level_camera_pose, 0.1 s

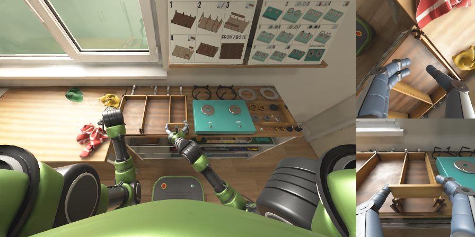R -7 641 356, 0 41 91, 100 -8 4, 99, tips 0 -59 146, 12 50 149, -12 63 147. L -363 636 374, -17 97 20, -61 -26 75, 32, tips 0 31 146, 12 -18 147, -12 -18 146. Base. Head 0 58. Camera 1539, 0 85 53, 100 0 0
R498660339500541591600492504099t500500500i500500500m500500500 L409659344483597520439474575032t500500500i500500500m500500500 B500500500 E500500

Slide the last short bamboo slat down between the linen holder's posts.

R498661338500541591600492504084t500511502m500482502 Lt500501500i500499500
